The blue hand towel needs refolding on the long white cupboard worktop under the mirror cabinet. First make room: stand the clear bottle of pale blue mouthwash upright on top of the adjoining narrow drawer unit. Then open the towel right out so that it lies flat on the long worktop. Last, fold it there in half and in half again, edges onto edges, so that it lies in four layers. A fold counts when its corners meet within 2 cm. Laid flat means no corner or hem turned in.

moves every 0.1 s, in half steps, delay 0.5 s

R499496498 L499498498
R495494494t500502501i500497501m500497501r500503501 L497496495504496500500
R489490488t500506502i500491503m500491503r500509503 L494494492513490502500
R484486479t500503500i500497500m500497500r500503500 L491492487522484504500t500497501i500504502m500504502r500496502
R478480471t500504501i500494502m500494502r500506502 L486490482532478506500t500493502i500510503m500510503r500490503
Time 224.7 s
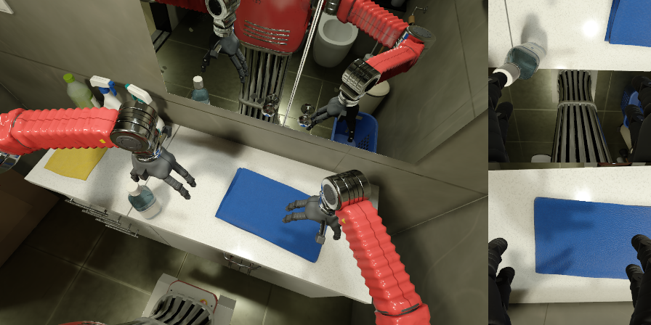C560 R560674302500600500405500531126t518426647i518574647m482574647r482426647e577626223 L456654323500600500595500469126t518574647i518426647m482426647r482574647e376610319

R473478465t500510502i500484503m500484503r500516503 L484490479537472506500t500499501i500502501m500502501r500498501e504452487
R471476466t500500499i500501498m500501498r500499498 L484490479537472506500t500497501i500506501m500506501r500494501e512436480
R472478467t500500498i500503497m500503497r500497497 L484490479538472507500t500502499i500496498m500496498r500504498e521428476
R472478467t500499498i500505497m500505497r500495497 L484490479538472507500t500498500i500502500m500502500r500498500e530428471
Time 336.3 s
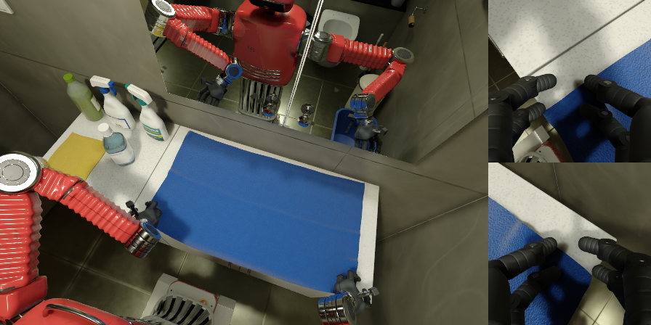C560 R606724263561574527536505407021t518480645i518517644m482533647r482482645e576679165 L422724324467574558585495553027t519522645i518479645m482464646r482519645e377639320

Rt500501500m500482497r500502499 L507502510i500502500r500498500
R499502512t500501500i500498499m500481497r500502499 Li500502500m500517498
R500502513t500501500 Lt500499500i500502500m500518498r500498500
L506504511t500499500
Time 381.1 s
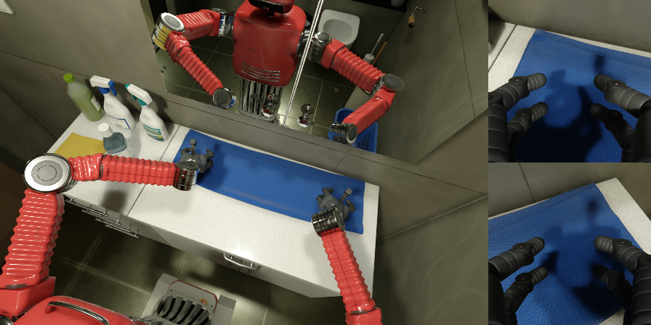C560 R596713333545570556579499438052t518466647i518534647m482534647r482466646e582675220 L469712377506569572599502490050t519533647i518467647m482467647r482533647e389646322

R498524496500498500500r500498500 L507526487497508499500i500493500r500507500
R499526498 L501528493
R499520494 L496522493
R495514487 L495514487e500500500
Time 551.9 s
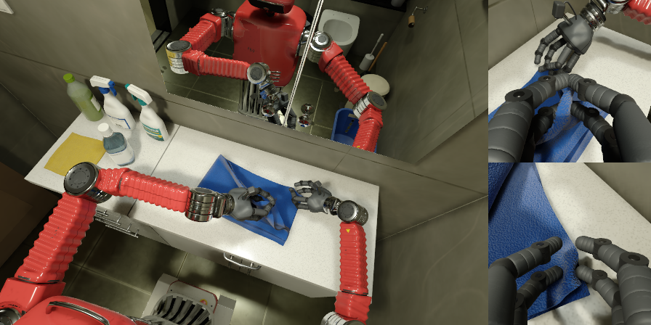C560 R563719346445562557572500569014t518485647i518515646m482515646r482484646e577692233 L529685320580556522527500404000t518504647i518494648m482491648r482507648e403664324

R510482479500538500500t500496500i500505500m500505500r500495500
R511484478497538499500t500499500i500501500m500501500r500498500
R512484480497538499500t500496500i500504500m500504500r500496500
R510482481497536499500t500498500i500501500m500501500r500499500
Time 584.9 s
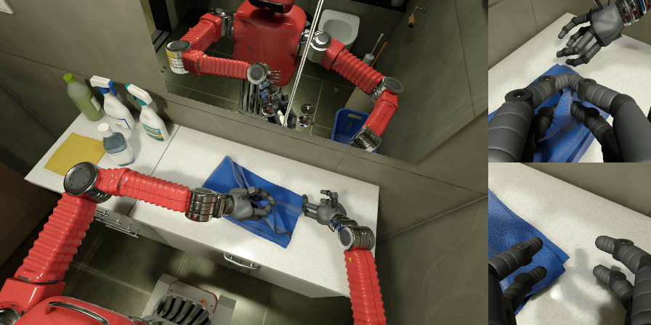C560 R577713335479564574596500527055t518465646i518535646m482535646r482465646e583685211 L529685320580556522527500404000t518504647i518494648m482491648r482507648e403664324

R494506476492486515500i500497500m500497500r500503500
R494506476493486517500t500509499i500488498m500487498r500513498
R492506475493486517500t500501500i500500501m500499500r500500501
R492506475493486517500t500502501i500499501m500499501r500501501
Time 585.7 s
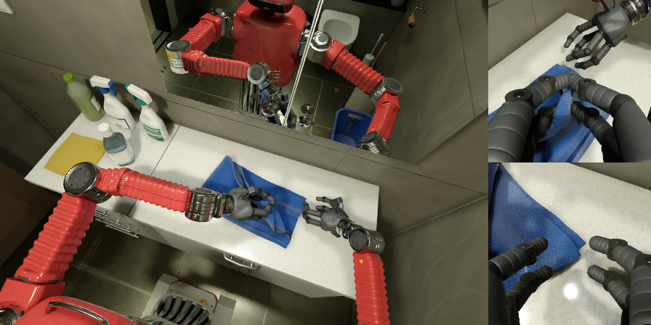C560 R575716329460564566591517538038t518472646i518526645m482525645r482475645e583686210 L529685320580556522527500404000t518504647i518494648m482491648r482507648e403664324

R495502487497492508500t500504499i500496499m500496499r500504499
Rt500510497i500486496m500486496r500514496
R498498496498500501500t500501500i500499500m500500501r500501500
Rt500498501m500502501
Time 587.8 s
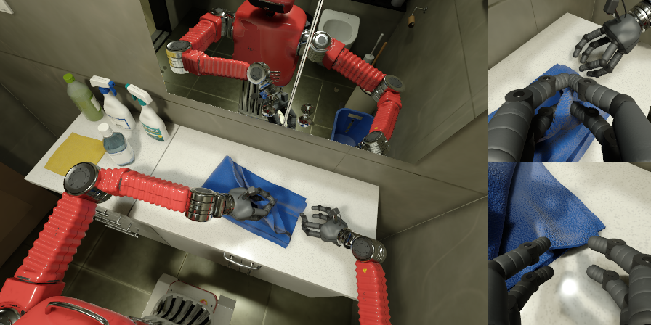C560 R573719321455564562585510552040t518472647i518528646m482528647r482473646e584687204 L529685320580556522527500404000t518504647i518494648m482491648r482507648e403664324

R475502508
R485500510
R495500512
R502500512
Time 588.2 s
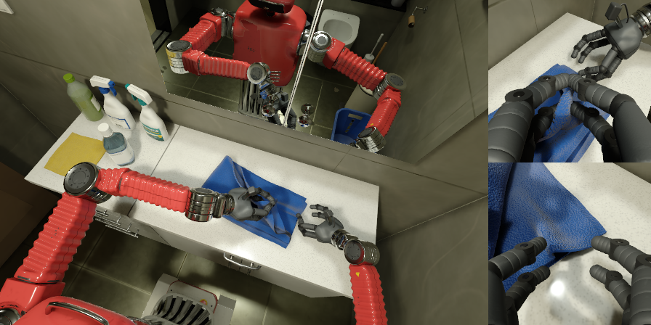C560 R570719322460564565585500552047t518468647i518531646m482531647r482468646e584686202 L529685320580556522527500404000t518504647i518494648m482491648r482507648e403664324

R505500513
R505498513
R506498515
R505498513e499496516
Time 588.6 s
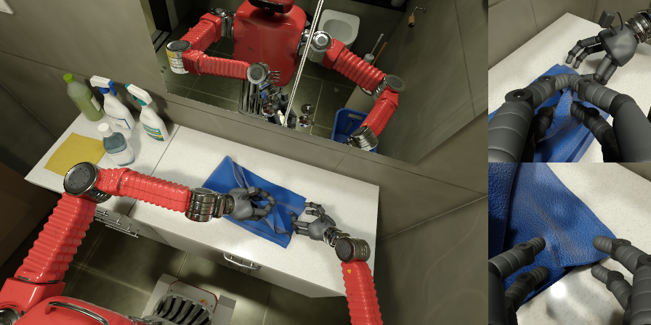C560 R565720324460564565585500552049t518467647i518532646m482532647r482467646e584687204 L529685320580556522527500404000t518504647i518494648m482491648r482507648e403664324

R506496511
R504496507
hold
hold
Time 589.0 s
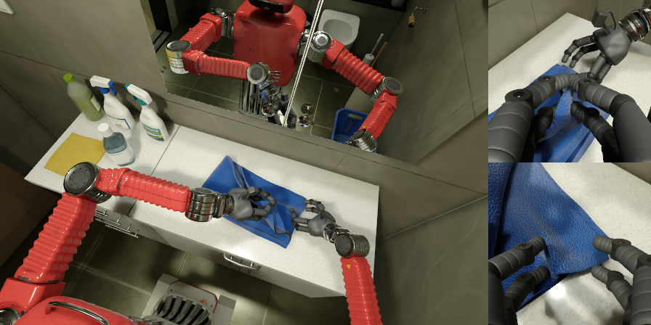C560 R566721327460564565585501552049t518467647i518532646m482532647r482467646e583688207 L529685320580556522527500404000t519504647i518494648m482491648r482507648e403664324

hold
hold
R503496496497500506500r500501500
R504494495491500514500t500501500i500499500m500499500
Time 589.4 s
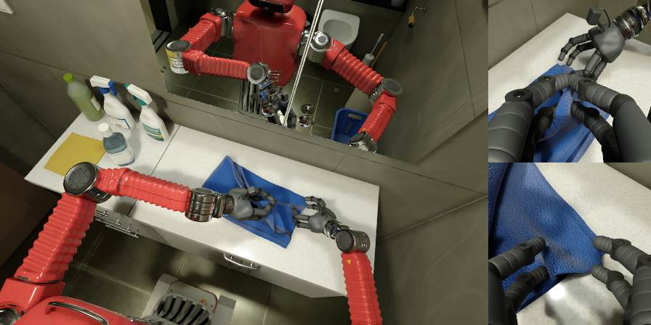C560 R567721330460564565585501552049t518467647i518532646m482532647r482467646e583688210 L529685320580556522527500404000t518504647i518494648m482491648r482507648e403664324

R509492495487500523500t500503500i500496500m500496500r500504500
R511490494482500530500t500507498i500490498m500490498r500510498
R512490494479500533500t500502500i500498500m500498500r500502500
R511490494481500532500t500504499i500495499m500495499r500505499
R506492495482500530500t500499501i500503501m500503501r500498501
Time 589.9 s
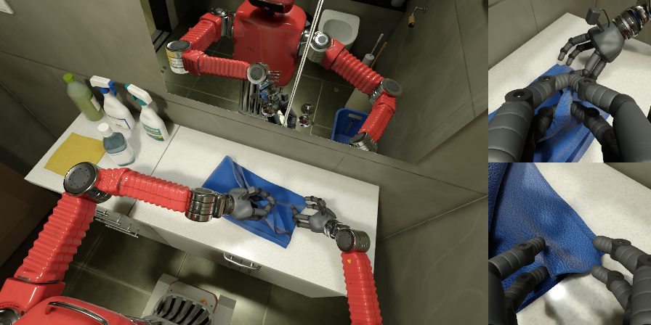C560 R567721330459564565585502552049t518467647i518532646m482532647r482467646e583688210 L529685320580556522527500404000t518504647i518494648m482491648r482507648e403664324

R502498495484500526500t500500501i500500501m500500501r500500501
R491502496488498520500t500501500i500498500m500498500r500502500
R483506498491500514500t500506499i500491498m500491498r500509498
R478504500t500502500i500499500m500499500r500502500
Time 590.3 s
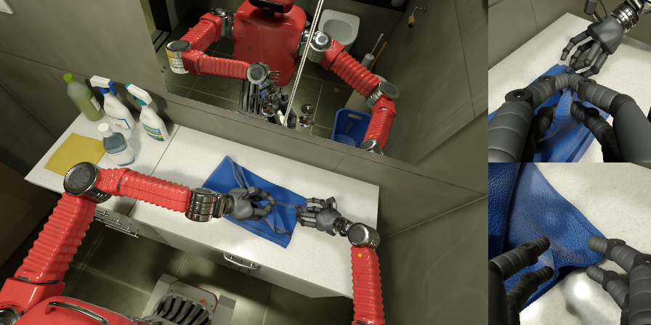C560 R569719329446562557582526550038t518472646i518526645m482526646r482473645e582689215 L529685320580556522527500404000t518504647i518494648m482491648r482507648e403664324

R477502503499500503500t500505499i500494499m500493499r500506499
R478500505t500500501i500502501m500501501r500498501
R479500507t500502500i500497500m500497500r500503500
R485498506t500509497i500487496m500487496r500514496
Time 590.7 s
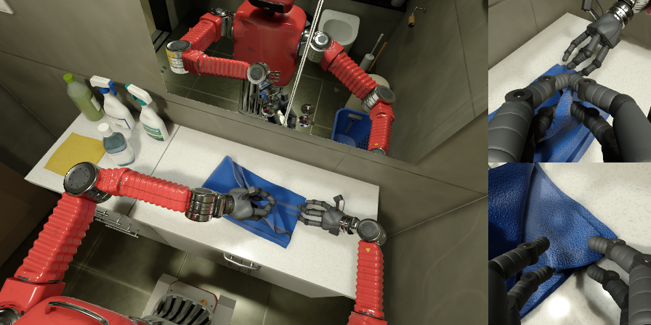C560 R569719328434557549575547546039t518472647i518527646m482527647r482473646e581691221 L529685320580556522527500404000t519504647i518494648m482491648r482507648e403664324

R492498502t500502500i500499501m500498501r500501501
R498500501i500501501m500501501r500499501
R503500501t500503500i500496500m500496499r500504499
R505500502t500499501i500501501m500500501r500499501
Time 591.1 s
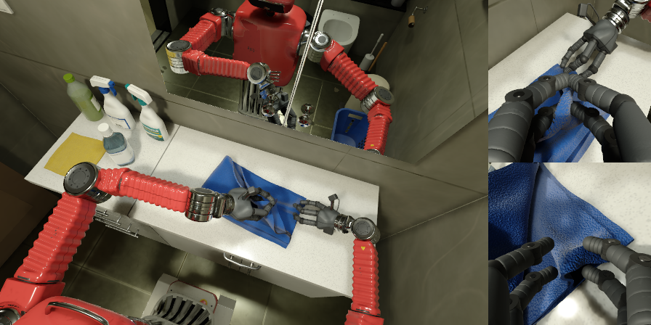C560 R564720329432555548573550546028t518477646i518521645m482521646r482479645e581692221 L529685320580556522527500404000t518504647i518494648m482491648r482507648e403664324

Rt500502501i500498501m500498501r500503501
R503498501t500502502i500499502m500500502
R503498501t500504501i500496501m500497501r500504501
R504500503t500506500i500495500m500497500r500504500
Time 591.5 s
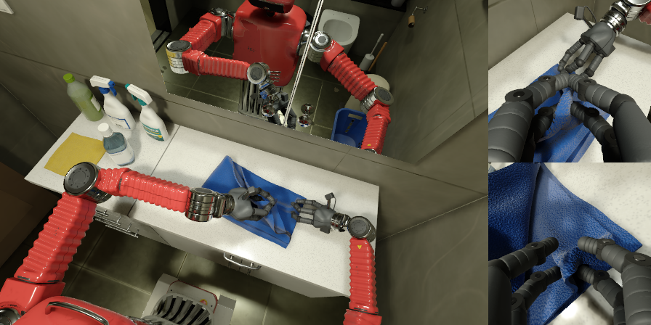C560 R562721330432555548574550546022t518480646i518518645m482517646r482482646e581692222 L529685320580556522527500404000t518504647i518494648m482491648r482507648e403664324

R504500503t500507497i500492497m500492497r500508497
R504498500t500514493i500481491m500481491r500519491
R504498500t500503500i500498500m500498500r500502500
R503498501i500501503m500504502r500497502
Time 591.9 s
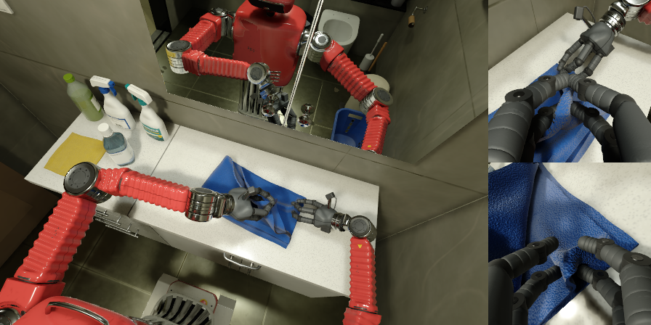C560 R563721330432555548573550546019t518481647i518517646m482515646r482484646e580692223 L529685320580556522527500404000t518504647i518494648m482491648r482507648e403664324

Rt500500503i500501503
R502498499t500503501i500497501
R502496499t500505500i500495500r500499500
R500492500t500506500i500495500
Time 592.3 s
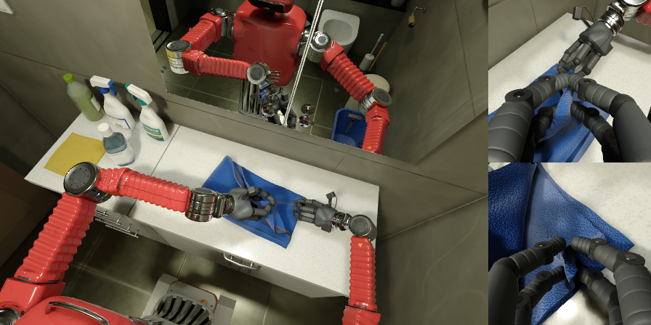C560 R564722331432555548573550546000t518492644i518506644m482508645r482491645e580693224 L529685320580556522527500404000t518504647i518494648m482491648r482507648e403664324

R499488503t500506500i500494500
R497484504t500505498i500493497m500496499r500505498
R498482505t500515492i500478488m500480492r500520492
R497484504t500524485i500465477m500468482r500532482
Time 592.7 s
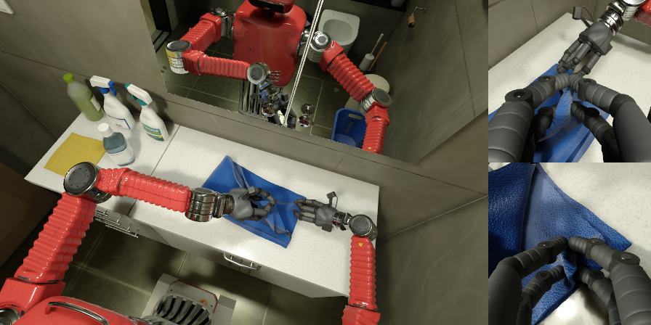C560 R565722331432555548574550546000t518492647i518507647m482511646r482488647e580693224 L529685320580556522527500404000t518504647i518494648m482491648r482507648e403664324

R499488503t500528482i500461472m500466478r500535478
Rm500466478
hold
Rt500526483
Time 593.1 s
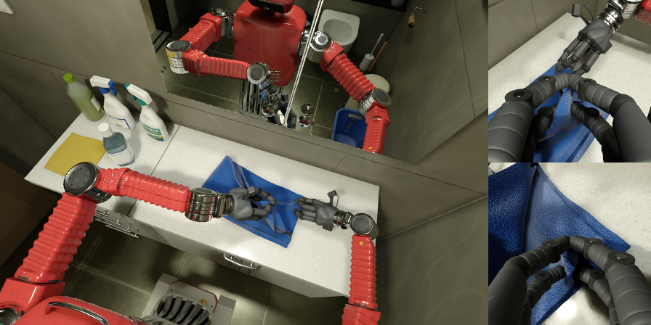C560 R565721332432555548574550546000t518494648i518507649m482512647r482488647e580692225 L529685320580556522527500404000t518504647i518494648m482491648r482507648e403664324

hold
hold
hold
hold
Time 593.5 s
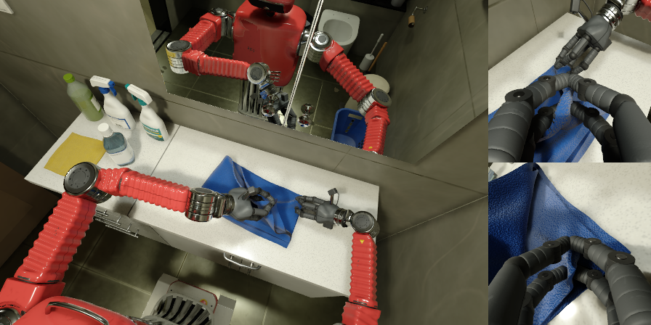C560 R565719333432555548574550546000t518496647i518505648m482508646r482492646e580692226 L529685320580556522527500404000t518504647i518494648m482491648r482507648e403664324

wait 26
L498490501
L499480503
L501470506
L502464508
L500462509
L500460509
R499492494498500501500 L500460509
R500490491496500505500 L502462508
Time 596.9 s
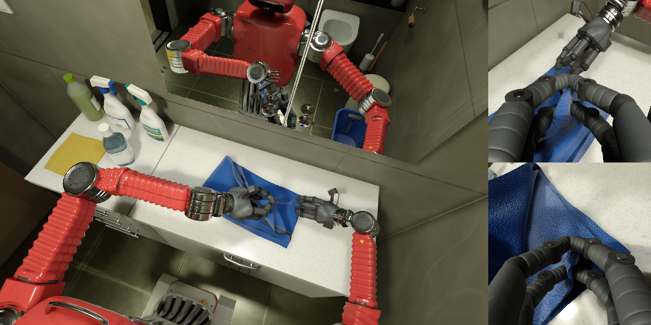C560 R565719333432555548574550546000t518496647i518505648m482508646r482492646e580692226 L529684320580556522527500404000t518504647i518494648m482491648r482507648e403663324

R498488488495500507500 L502466508
R497490486494500510500 L501474506
R499498485494500510500 L500486500
R500504487495500512500 L499492498
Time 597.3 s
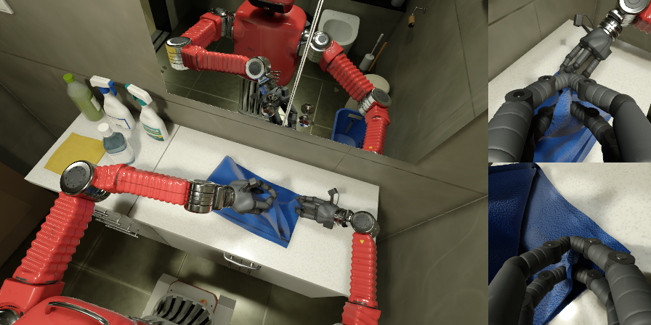C560 R565719333432555548574550546000t518496647i518505648m482508646r482492646e580692226 L530677322580556522527500404000t518504647i518494648m482491648r482507648e403660323

R499510489494500510500
R497514490494500510500
R497514490495500507500
R498514492
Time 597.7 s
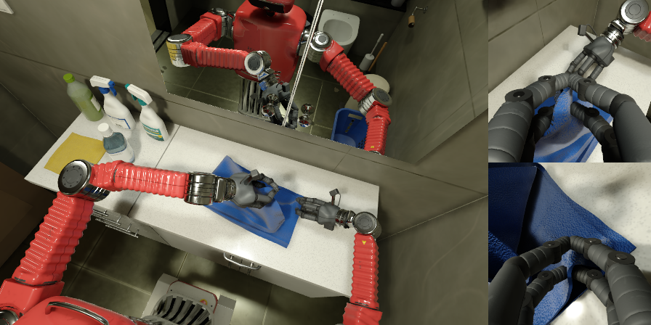C560 R564717331430554546571555544000t518496647i518505648m482508646r482492646e580691226 L530670324580556522527499404000t518504647i518494648m482491648r482507648e404657323

R499510494499500503500
R498508496
hold
hold
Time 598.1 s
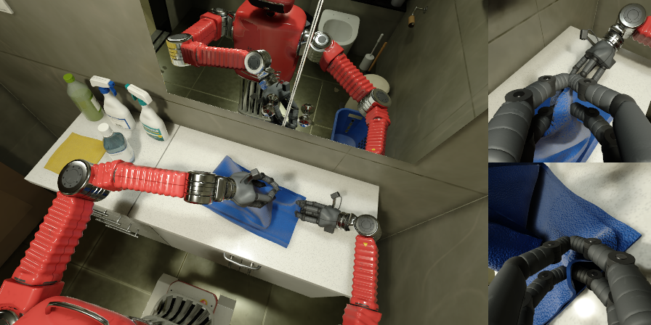C560 R564719328426550544567562541000t518496647i518505648m482508646r482492646e580693225 L530670325580556522527500404000t518504647i518494648m482491648r482507648e404657323

hold
hold
hold
hold
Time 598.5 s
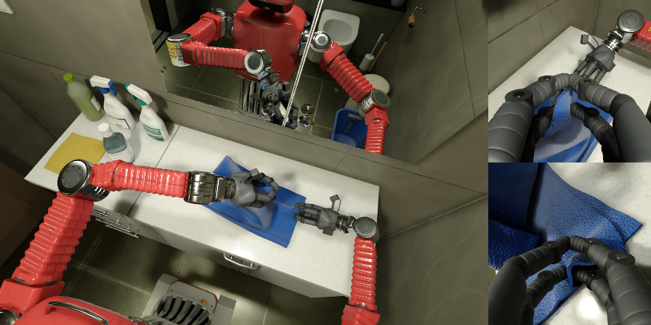C560 R564722327425549544565565540000t518496647i518505648m482508646r482492646e580694225 L530670325580556522527500404000t518504647i518494648m482491648r482507648e404657323

hold
hold
hold
hold
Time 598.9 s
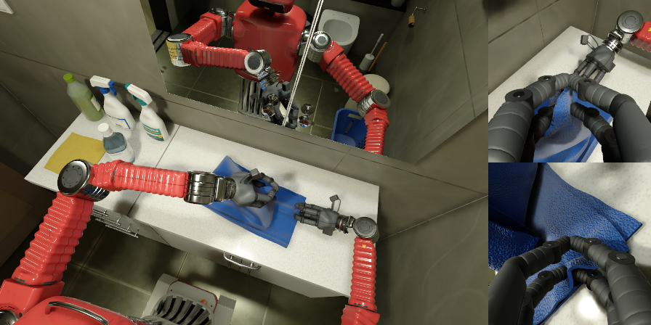C560 R564722327425549544565565540000t518496647i518505648m482508646r482492646e579694225 L530670325580556522527500404000t518504647i518494648m482491648r482507648e404657323

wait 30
R498496496
Rt500526484i500462473m500467479r500533479
R495494496t500518488i500471481m500474485r500526485
R495492496t500507496i500487493m500487495r500513495
R495492496t500494499i500504498m500501500r500499500
R495492496t500497500i500503499m500499501r500501501
R496492497t500495500i500506500m500503500r500498500
R497492499i500503500m500502500
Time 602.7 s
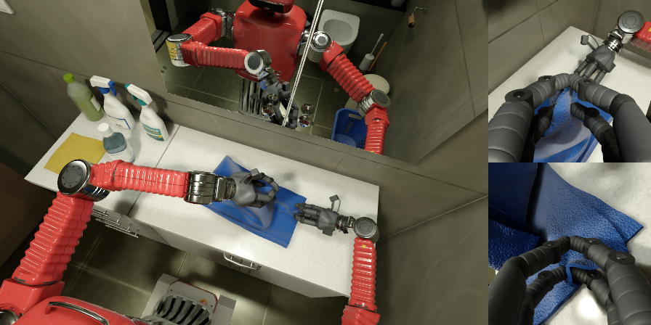C560 R564722327425549544565565540000t518496647i518505648m482508646r482492646e580694224 L530670325580556522527500404000t518504647i518494648m482491648r482507648e404657323

R501492506501500497500t500494500i500506500m500505499r500495499
R503492514503500496500t500499500i500502500m500501500r500498500
R505492518503500496500t500496500i500504500m500504500r500496500
R507494519503500496500t500498500m500502500
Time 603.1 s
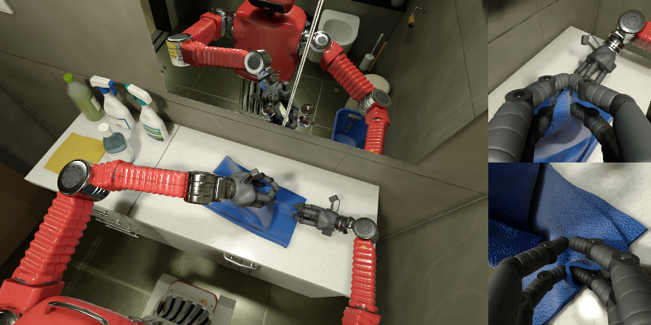C560 R563722327425549544565565540000t518492646i518507646m482510647r482490647e580694224 L530670325580556522527500404000t518504647i518494648m482491648r482507648e404657323

R512496519503500494500t500494500i500506500m500506500r500495500
R516496519503500494500t500498500i500502500m500502500r500498500
R518496518503500494500t500496500i500504500m500504500r500496500
R519496515505500493500t500498500r500498500
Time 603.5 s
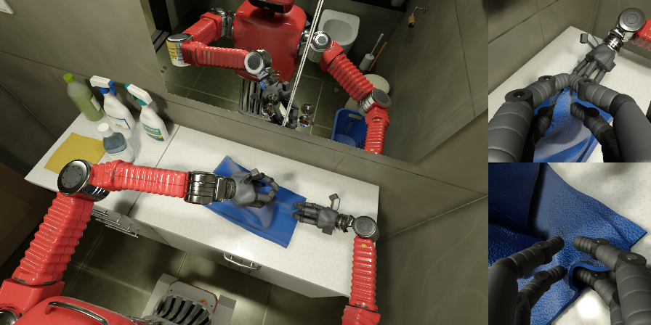C560 R563721328425550544566564540009t518487646i518512646m482512646r482488646e580694225 L530670325580556522527500404000t518504647i518494648m482491648r482507648e404657323

R522496511506500490500t500495500i500506500m500505500r500495500
R528494506506500490500t500499500i500502500m500502500r500498500
R531494500506500490500t500496500i500505500m500505500r500495500
R531492495508500489500t500498500i500502500m500502500r500498500
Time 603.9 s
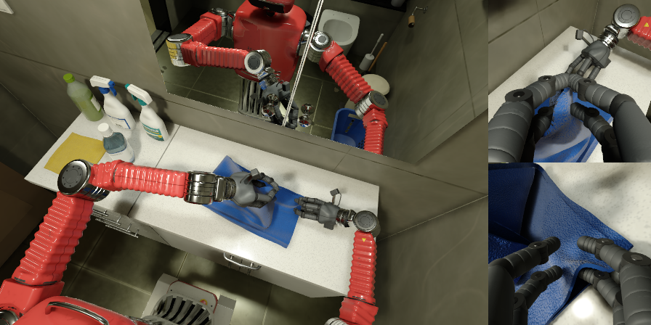C560 R566720333427551545568560542018t518483647i518517646m482517646r482483646e578693230 L530670325580556522527500404000t518504647i518494648m482491648r482507648e404657323

R527490491512496485500t500495500i500505500m500505500r500495500
R519486485516490483500t500498500i500502500m500502500r500498500e509486486
R510484481518484482500t500496500i500504500m500505500r500495500
R504480478519482481500t500498500i500502500m500502500r500498500
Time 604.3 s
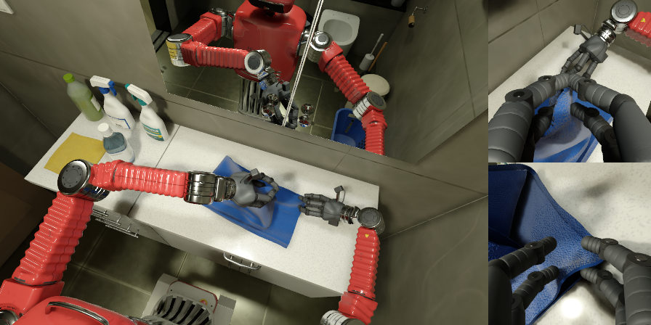C560 R570720335430554547571555544025t518479647i518520646m482520646r482480646e577692234 L530670325580556522527500404000t518504647i518494648m482491648r482507648e404657323

R499480476520480478500t500495500i500505500m500505500r500495500
R499480476522480477500t500499500i500502500m500502500r500498500
R499480476523480479500t500496500i500505500m500505500r500496500
R500480478519480481500t500499500i500502500m500502500r500498500
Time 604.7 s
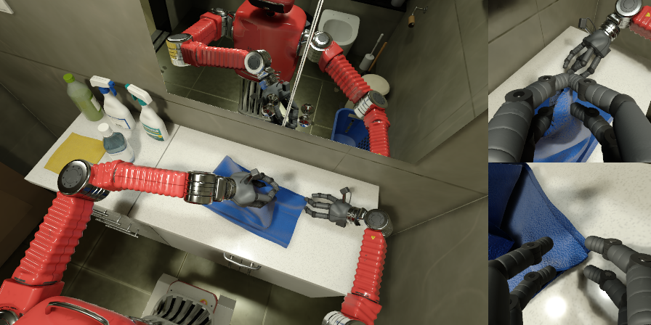C560 R577719334434557549575543551033t518475647i518524646m482524646r482476646e578690232 L530670325580556522527500404000t519504647i518494648m482491648r482507648e404657323

R500480478518482482500t500495500i500505500m500505500r500495500
R499482480517484485500t500498500i500501500m500501500r500498500
R500488487511490490500t500496500i500504500m500504500r500496500
R499492494506494495500t500494500i500506500m500506500r500494500
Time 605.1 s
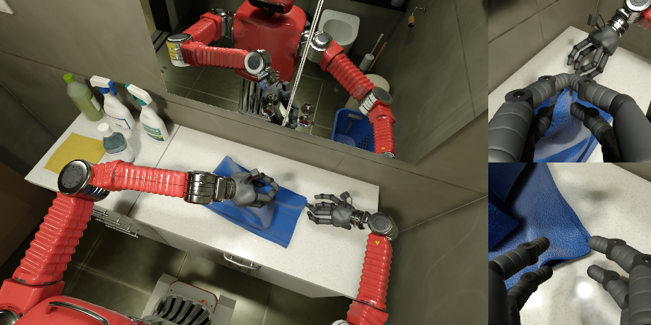C560 R577715330436560549572522566041t518471647i518528646m482528646r482472647e580688227 L530670325580556522527500404000t518504647i518494648m482491648r482507648e404657323

hold
R499496498
hold
hold
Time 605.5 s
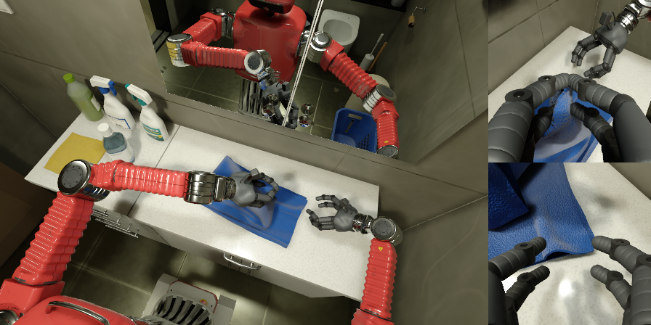C560 R577712325438561549564504577048t518468647i518532646m482532646r482468647e581688222 L530670325580556522527500404000t518504647i518494648m482491648r482507648e404657323

hold
R496498502500498500500t500501500i500499500m500499500r500501500
R495500503498498501500t500505499i500493499m500493499r500507499
R490502507497496499500t500501500i500499500m500499500r500501500
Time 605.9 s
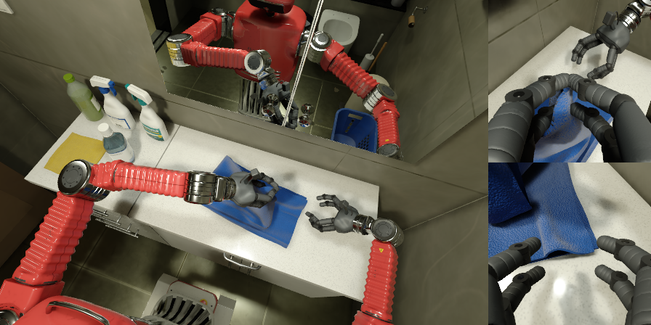C560 R577711325438562549562500578058t518463647i518537646m482537646r482463647e581687221 L530670325580556522527500404000t518504647i518494648m482491648r482507648e404657323

R489502510497496499500t500504500i500497500m500497500r500503500
R488500511496494500500i500497500m500497500r500504500
R488502511496494500500t500509499i500487498m500487498r500513498
R488502511496494500500t500501500i500499500m500499500r500501500
R488502511496496500500t500502501i500499501m500499501r500501501
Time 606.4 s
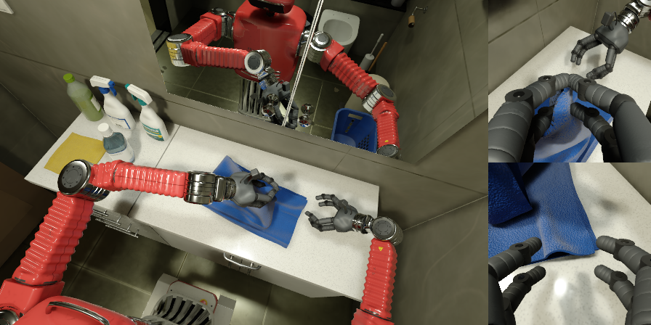C560 R577712325438562548561501579057t518463646i518536646m482536646r482464646e581688222 L530670325580556522527500404000t518504647i518494648m482491648r482507648e404657323

R488502511497496499500t500503500i500499501m500499501r500501501
R488502511497494499500t500505500r500504500
R489502510496494500500t500505500i500495500m500495500r500505500
R488502511496494500500t500504500i500495500m500495500r500505500
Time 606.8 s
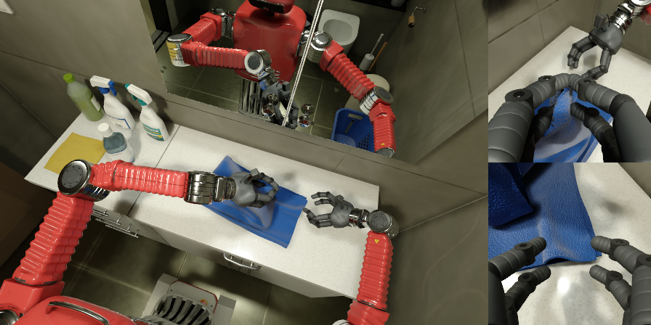C560 R574713328436563543558503582042t518470646i518528645m482528645r482472645e580688227 L530670325580556522527500404000t519504647i518494648m482491648r482507648e404657323

R488502511496494500500t500505500i500495500r500504500
R488502511496496500500t500505500i500495500m500496500r500505500
R488502511496496500500t500505500i500495500m500496500r500505500
R488502511497494499500t500505500i500495500m500496500
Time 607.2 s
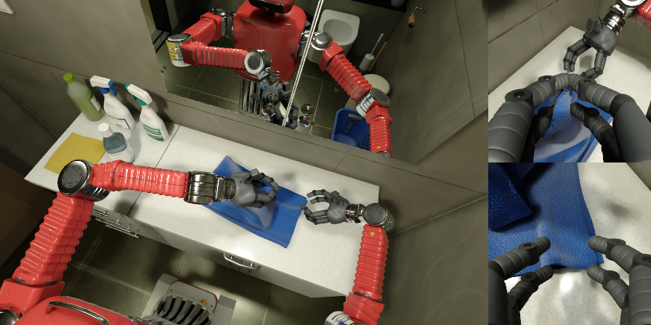C560 R572714331434564539554506584038t518473646i518527646m482527646r482473646e578688232 L530670325580556522527500404000t518504647i518494648m482491648r482507648e404657323

R489502513497494499500t500505500i500495500m500496500r500505500
R488504511496496500500t500505500i500495500m500496500r500505500
R490508507496496502500t500504500i500495500m500496500
R496512505t500503500i500496500m500496500r500504500
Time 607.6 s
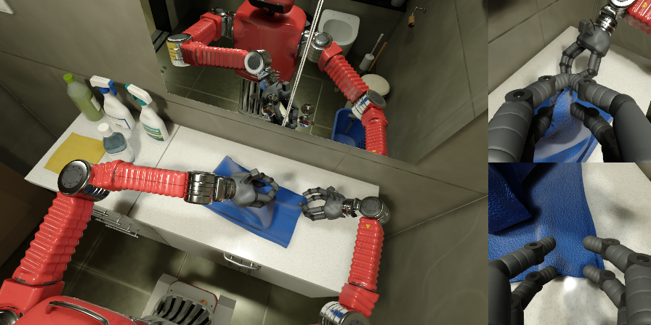C560 R570715333433565534552508585028t518478646i518522646m482523646r482478646e576687238 L530670325580556522527500404000t518504647i518494648m482491648r482507648e404657323

R497518504m500496500r500503500
R498520501497500499500t500504499i500495498m500495498r500506498
R499516498t500507497i500490496m500490496r500510496
R498508496500500500500t500497500i500503500m500502500r500497500
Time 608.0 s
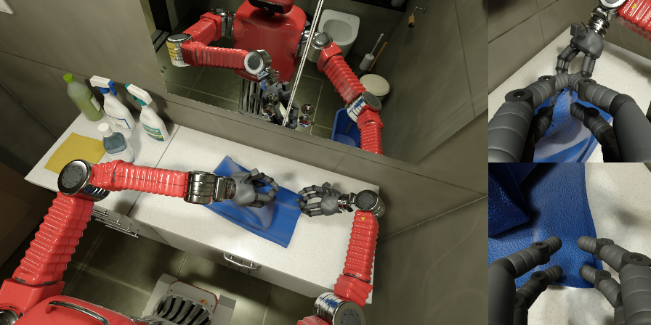C560 R567717336431566529548511587014t518485646i518516646m482517646r482484646e573687244 L530670325580556522527500404000t518504647i518494648m482491648r482507648e404657323

R497504495504500498500i500506502m500504502r500494502
R496498493
R498496492504500498500t500495501i500506501m500508502r500494501
R496498493504500498500t500498500i500503500
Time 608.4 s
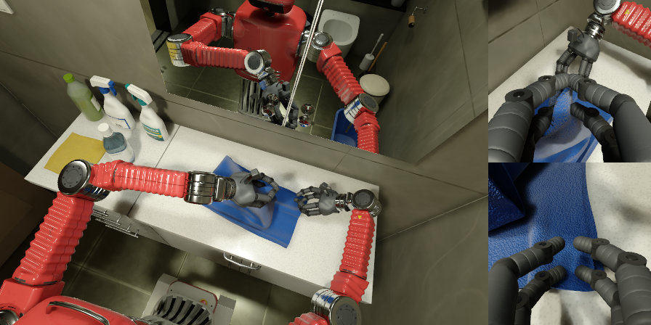C560 R566721337431566528547512587008t518488646i518512646m482513646r482488646e572688246 L530670325580556522527500404000t518504647i518494648m482491648r482507648e404657323

R496498493504500498500t500495500i500505500m500510501r500494500
R496498493504500498500t500499500i500502500m500507501r500498500
R496498493504500498500t500496500i500505500m500509501r500495500
R496498493504500498500t500498500i500502500r500498500
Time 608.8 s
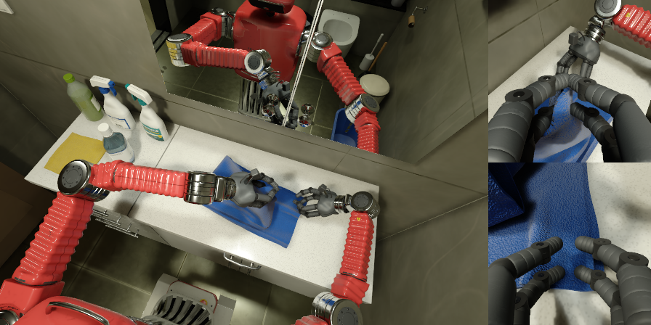C560 R566722336431567529547511587012t518486646i518514646m482512646r482487646e572689244 L530670324580556522527500404000t518504647i518494648m482491648r482507648e404657323

R496498493t500495500i500505500m500510500r500493500
R496498493503500501500t500498500i500502500m500506500r500496500
R496498493t500495500i500505500m500509500r500493500
R496498493502500499500t500497500i500503500m500506501r500496501
